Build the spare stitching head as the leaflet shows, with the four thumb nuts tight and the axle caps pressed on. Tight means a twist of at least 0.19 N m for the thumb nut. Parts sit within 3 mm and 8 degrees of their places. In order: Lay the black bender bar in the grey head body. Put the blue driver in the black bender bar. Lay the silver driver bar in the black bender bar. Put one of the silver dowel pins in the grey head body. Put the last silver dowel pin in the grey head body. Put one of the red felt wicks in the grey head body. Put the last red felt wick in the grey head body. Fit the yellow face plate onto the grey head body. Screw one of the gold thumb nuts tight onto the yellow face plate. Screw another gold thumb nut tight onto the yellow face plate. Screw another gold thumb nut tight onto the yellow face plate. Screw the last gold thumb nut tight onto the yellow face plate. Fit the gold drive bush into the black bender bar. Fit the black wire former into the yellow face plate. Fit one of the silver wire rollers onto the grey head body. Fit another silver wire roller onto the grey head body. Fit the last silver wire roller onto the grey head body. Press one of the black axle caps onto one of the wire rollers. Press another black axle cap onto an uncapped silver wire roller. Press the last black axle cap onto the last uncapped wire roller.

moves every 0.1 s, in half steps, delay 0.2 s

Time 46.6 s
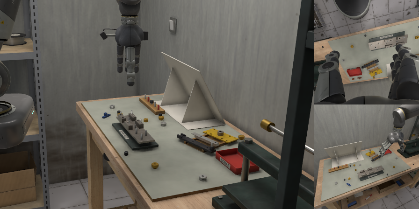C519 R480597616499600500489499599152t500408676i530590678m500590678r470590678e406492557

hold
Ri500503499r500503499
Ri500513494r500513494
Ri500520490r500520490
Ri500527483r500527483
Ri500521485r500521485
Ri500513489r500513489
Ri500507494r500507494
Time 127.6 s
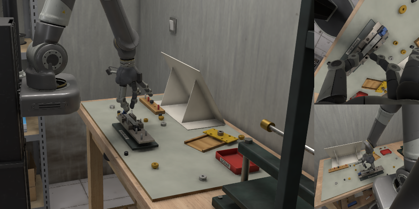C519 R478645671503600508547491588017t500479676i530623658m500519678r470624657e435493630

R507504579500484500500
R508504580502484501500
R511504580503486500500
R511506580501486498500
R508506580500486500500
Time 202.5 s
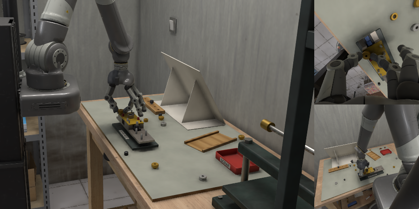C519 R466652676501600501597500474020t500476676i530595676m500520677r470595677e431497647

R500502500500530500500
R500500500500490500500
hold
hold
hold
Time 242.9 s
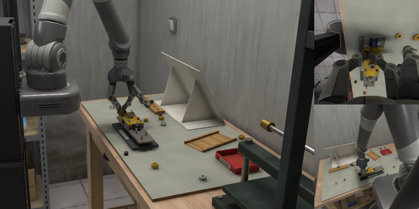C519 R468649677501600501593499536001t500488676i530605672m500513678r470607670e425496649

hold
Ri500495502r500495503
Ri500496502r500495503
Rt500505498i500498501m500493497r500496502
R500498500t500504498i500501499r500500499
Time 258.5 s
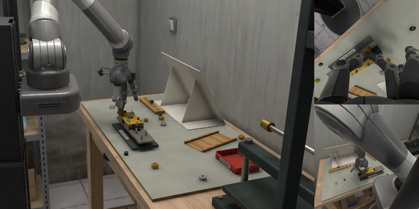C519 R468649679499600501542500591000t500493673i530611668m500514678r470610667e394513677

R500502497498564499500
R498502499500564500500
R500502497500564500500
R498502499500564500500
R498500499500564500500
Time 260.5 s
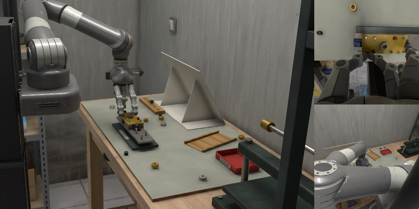C519 R464649677501600499529499404000t500491674i530611668m500512678r470610667e374547695

R500502503500562500500
R499502502500562500500
R499502502500564500500
R500500503500564500500
R502502501500562500500
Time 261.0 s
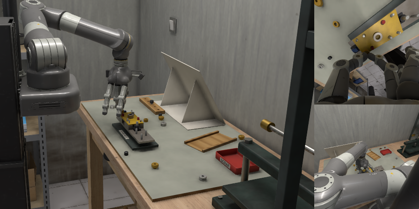C519 R463649678500600499462499407000t500491674i530611668m500513678r470610667e371559698

R502502501500562500500
R500502503500564500500
R500502503501564498500
R500502503501564498500
R502502501502562501500
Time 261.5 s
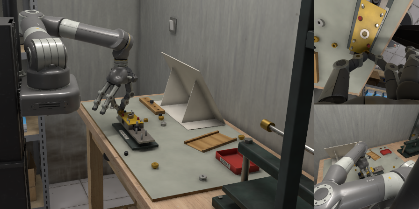C519 R463649679500600498419499442000t500492674i530611668m500513678r470610667e370568699

R502502501502562501500
R502500501500564500500
R502502501500564500500
R503502502500562500500
R502502501500562500500
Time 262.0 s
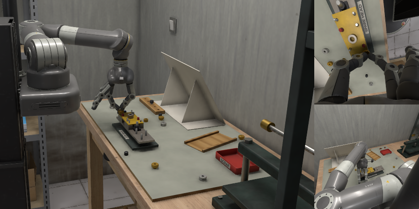C519 R464649681499600499400499506000t500492674i530611668m500514678r470610667e369581700

R503502500500564500500
R503502500500564500500
R503502500500562500500
R501502498500560500500
R501500498500556500500
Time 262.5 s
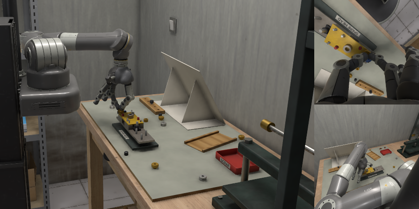C519 R465649681499600499422500562000t500492674i530611668m500514678r470610667e370591700

R501502498500546500500
R501502498500532500500
R501502498500516500500
hold
hold
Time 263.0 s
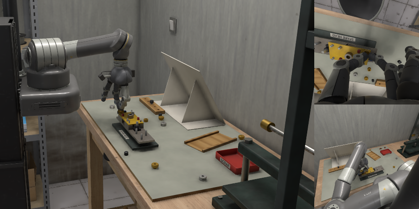C519 R466649681499600499449500586000t500492674i530611668m500514678r470610667e371603699

R501498498500500500500
R501496498t500497501i500503498m500495498r500503498e506508499
R501494498t500495501i500509494m500498499r500509494e504504501
R501492498500498500500t500494502i500513490m500499500r500513490e503496502
R500492500500486500500t500495501i500510492r500511492e502498501
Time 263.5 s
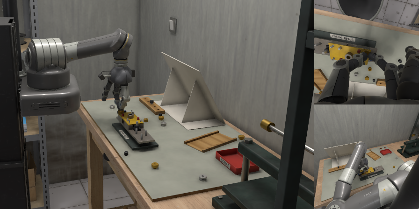C519 R466649681499600499450500587001t500490674i530613667m500514678r470612666e372606698

R500496500500470500500e500498500
R500500500500452500500e497490500
R498500499502434501500e491462505
R498500499502420501500e488440509
R500500500500412500500
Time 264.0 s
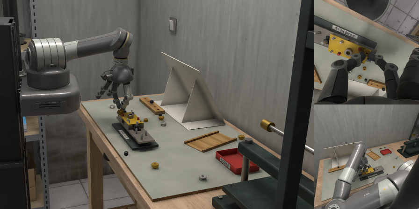C519 R466648681499600499422499563005t500485676i530624657m500513678r470625657e372602699

R502500501498408499500
R500498500500408500500
R500498500500408500500
R500500500501408498500
R500500500501408498500
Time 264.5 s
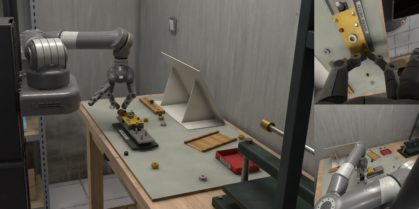C519 R464648680499600499402499479005t500485676i530625657m500513678r470625657e370584700

R500498500500408500500
R498500499498408499500e498448493
R500500500500408497500e499452492
R500498500500408500500e503446492
R500498500500408500500e507444491
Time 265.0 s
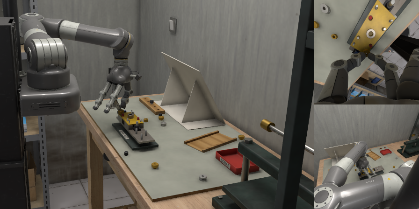C519 R463648679500600499457499410005t500485676i530625657m500513678r470625657e370568699

R500500500500408500500e506444489
R498500499500408500500e508442486
R500498500500408500500e510442485
R501498498500408500500e512444484
R501498498500408500500e514442483
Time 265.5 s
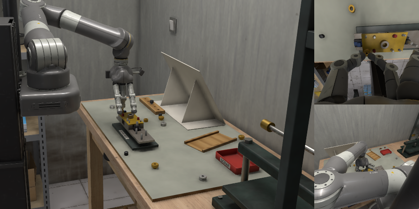C519 R464648677500600500545500411005t500485676i530625657m500513678r470625657e373551696

R498500499500408500500e516442480
R500500500501408498500e517444478
R500500500500408500500e520444478
R500498500500408500500e523446475
R500500500500408500500e524446473
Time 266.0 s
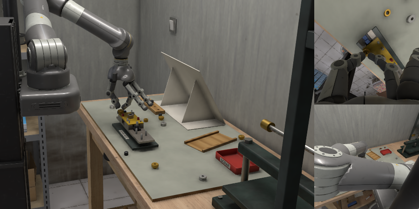C519 R466648677500600501598500481005t500485676i530625657m500513678r470625657e378535690

R498500499500408500500e528446471
R500498500500408500500e531446471
R501500498500408500500e532450469
R500500500500408500500e534452466
R498500499500408500500e536452464
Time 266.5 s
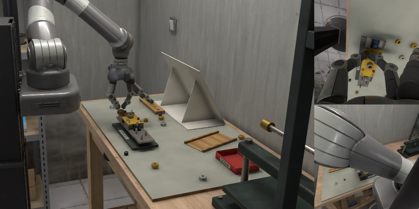C519 R468648678499600501576500566005t500485676i530625657m500513678r470625657e387520682

R498498499500408500500e537456463
R500498500500408500500e538460464
R500500500500408500500e538462464
R501500498500408500500e538466464
R501500498500406500500e538470464
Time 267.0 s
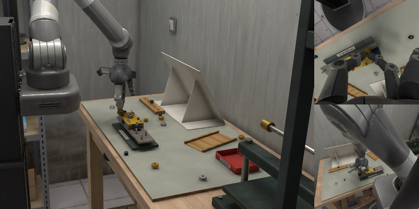C519 R467648680499600500503500600005t500485676i530625657m500513678r470625657e396510673

R500500500500408500500e537474466
R500500500500410500500e535478469
R500498500500418500500e529482472
R500498500500430500500e526486477
R500500500500448500500
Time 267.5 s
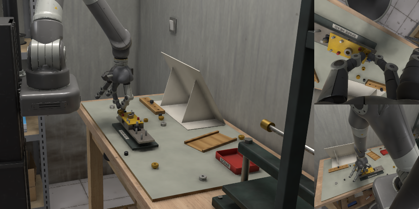C519 R465648681499600499419500559005t500485676i530625657m500513678r470625657e409501662

R500500500500464500500
R500500500500482500500
hold
hold
hold
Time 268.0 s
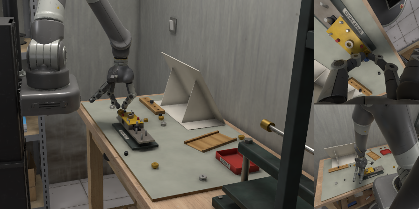C519 R465648681499600499405500533005t500485676i530625657m500513678r470625657e412499659

R499502502
R499506502
R499506502
R500504500
Rm500501500
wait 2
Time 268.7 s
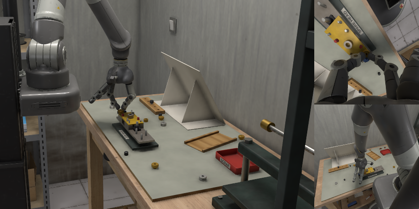C519 R465649681499600499406499533005t500485676i530625657m500513678r470625657e412500660

hold
R502502501500510500500
R502502501500524500500
R500502500500538500500m500501501
R500502500500550500500
R502502501500560500500m500502501
R502502501500564500500
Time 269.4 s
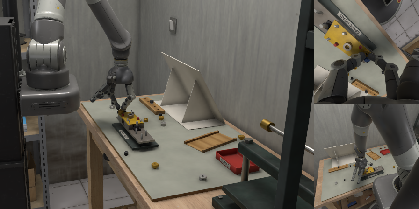C519 R465649681499600499415499553005t500485676i530625657m500513677r470625657e410501662

R502502501501564498500
R500502500500564497500
R501502498498564499500
R502502501500564500500
R502502501500564500500m500502502
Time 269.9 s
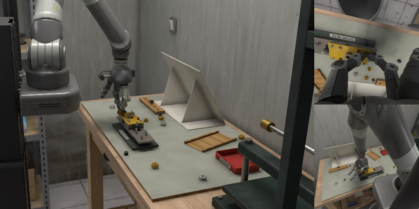C519 R466649681499600500461500592005t500485676i530625657m500513678r470625657e405504667

R501502498500566500500m500503502
R501502498500566500500
R501504498500564500500
R501504498500564500500
R501502498498564499500
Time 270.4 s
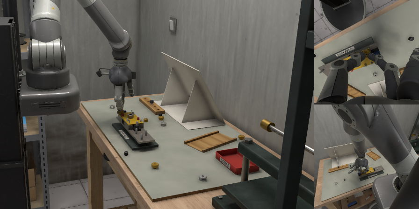C519 R467649680499600501522499598005t500485676i530625657m500513678r470625657e399508672

R501502498497564500500
R500504500500564500500
R501504498500564500500
R501502498500566500500
R501502498500566500500
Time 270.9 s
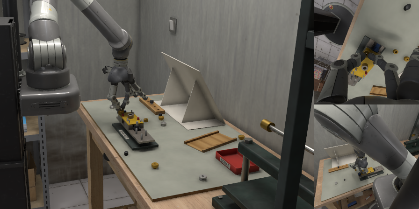C519 R467649679500600501574499567005t500485676i530625657m500513678r470625657e392514678

R501502498500564500500
R500502497500564500500
R498504499499564502500
R501504498499564502500
R501502498500564500500
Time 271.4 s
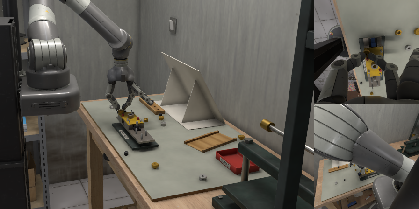C519 R467649677501600501599499511006t500485676i530625657m500514679r470625657e386523684

R498502499500564500500
R498502499500564500500m500500499
R500502500500564500500m500498499
R500502500500564500500
R500502500500564500500
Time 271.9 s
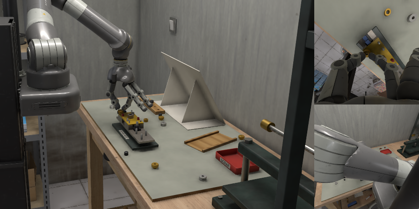C519 R465649677501600500587499450007t500485676i530625657m500515679r470625657e380532689

R500502500500562500500
R500502500500562500500m500498499
R498504499500562500500
R497502500502564501500
R499502502502564501500
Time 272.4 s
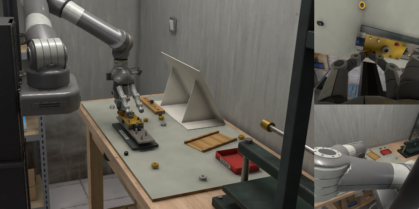C519 R464649677501600499547499412006t500485676i530625657m500514678r470625657e376540692

R500502500500562500500
R499502502500562500500
R499504502500562500500m500497499
R500504500500562500500
R499502502502562501500m500497500
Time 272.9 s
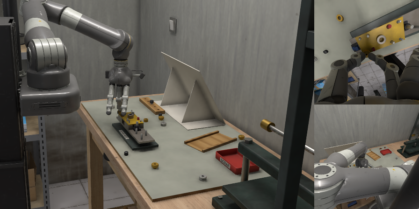C519 R463649678501600499480499402006t500485676i530625657m500514678r470625657e372552696

R499502502502564501500
R502502501500564500500
R502504501500560500500
R500504503500554500500
R500502503500542500500
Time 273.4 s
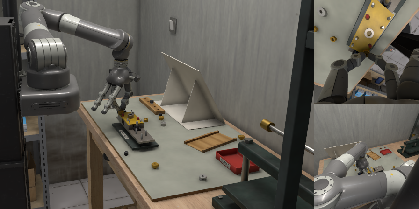C519 R463649679500600498431499428005t500485676i530625657m500513678r470625657e371561698

R502502501501528498500
R502502501501514498500
hold
R502504501502500501500
hold
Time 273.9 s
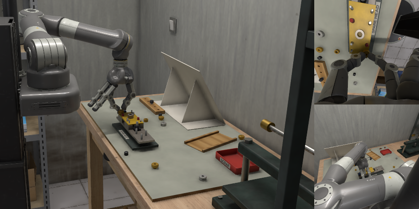C519 R463649680500600498410499457005t500485676i530625657m500514678r470625657e369567699

R500500500500500500500
R502498501
R502498501500498500500
R502494501m500498499
R502492501500498500500
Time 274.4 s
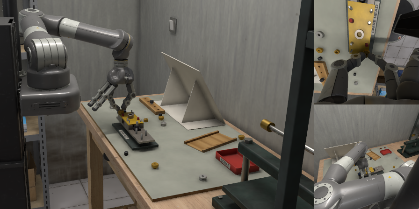C519 R463649680500600499410499457005t500485676i530625657m500514679r470625657e370566699

R500494500500486500500
R500498500500472500500m500501500
R500500500500454500500
R500500500500438500500
R500498500500424500500
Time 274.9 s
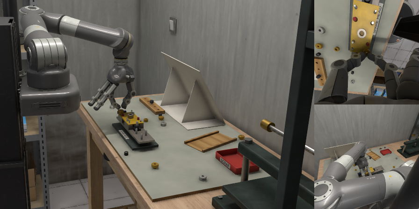C519 R463648680500600499418499443004t500485676i530625657m500513678r470625657e371561698

R501498498500414500500
R498500499500410500500e511448486
R498500499501410498500e512450484
R500500500500410500500e515446481
R500500500500410500500e519446479
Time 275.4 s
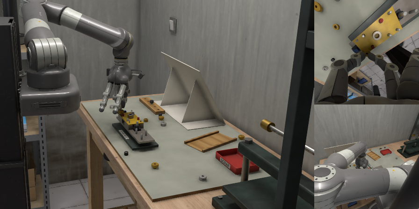C519 R463648678500600499483499401005t500485676i530625657m500513678r470625657e374546694

R500500500500408500500e520446478
R500498500500410500500e523446477
R500498500500410500500e524446476
R500500500500410500500e527446473
R500500497500410500500e528448471
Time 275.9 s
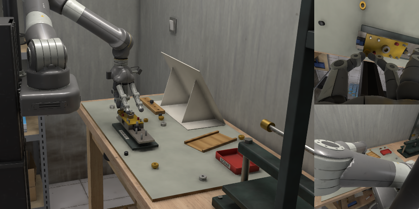C519 R465648677501600500566500425005t500485676i530625657m500513678r470625657e381530688

R500498497500410500500e529450469
R500498500500418500500e529456472
R500500500500430500500e525464474
R500500500500446500500e520474480
R498500499500464500500
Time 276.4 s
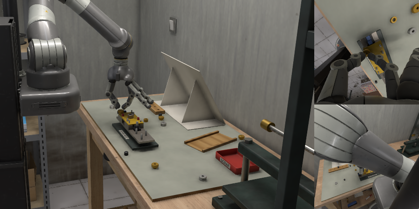C519 R467648677500600501600500500005t500485676i530625657m500513678r470625657e389517680

R500500500500482500500
R500500500500494500500
hold
hold
hold
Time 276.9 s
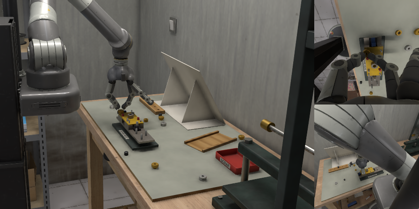C519 R467648677500600501597500524005t500485676i530625657m500513678r470625657e391515678

Re517482485
Re535464469
Re540460463
Re541464461
Re540468463
Re537472466
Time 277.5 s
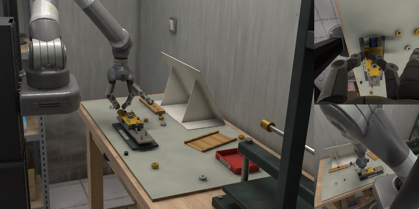C519 R467648677500600501597500524005t500485676i530625657m500513678r470625657e400507670

Re536476467
Re536478467
Re535480469
Re532484472
Re531486474
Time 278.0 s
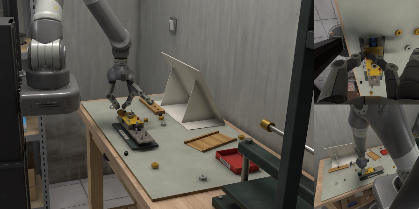C519 R467648677500600501597500524005t500485676i530625657m500513678r470625657e410500661

Re531488474
Re527490475
Re526492477
Re526492477
Re525494479
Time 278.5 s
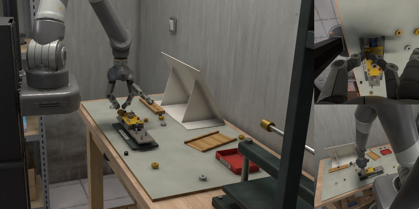C519 R467648677500600501597500524005t500485676i530625657m500513678r470625657e418497654

hold
hold
hold
Rt500491500m500509500
Rt500487500m500513500
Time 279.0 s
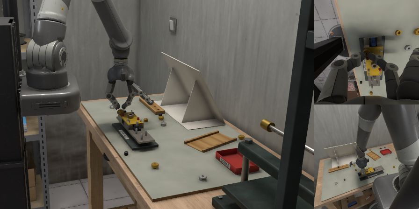C519 R467648677500600501597500524005t500485676i530625657m500513678r470625657e421496651

Rm500511500
hold
hold
hold
hold
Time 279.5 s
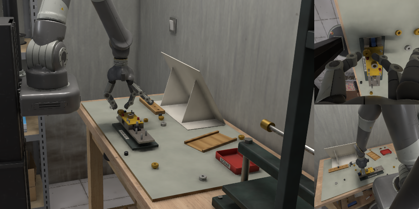C519 R467648677500600501597500524030t500472676i530625657m500526678r470625657e421496651

hold
R500502500
R500504500
R500506500
R500506500
R500508500
R500508500
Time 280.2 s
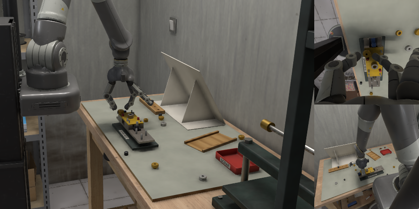C519 R467649678500600501597500524031t500472676i530625657m500526678r470625657e422497652

R500508500
R500508500
R500508500
R500506500
R500506500
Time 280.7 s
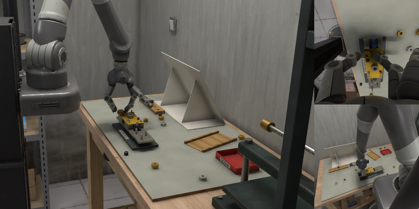C519 R467652678500600501597500524031t500472676i530625657m500526678r470625657e423498654

R500508500
hold
hold
hold
Rt500504500m500496500
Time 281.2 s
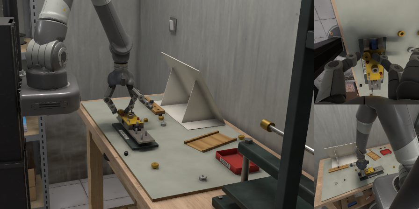C519 R467653678500600501597500524031t500472676i530625657m500526678r470625657e424499655

Rm500495500
Rt500504500m500495500
Rt500501500m500499500
Rt500503499i500499501m500495498r500499501
Rt500507498i500495504m500489496r500495504
Rt500506498i500491508m500491497r500491508
Rt500504499m500493498
Ri500492506m500493498r500492506
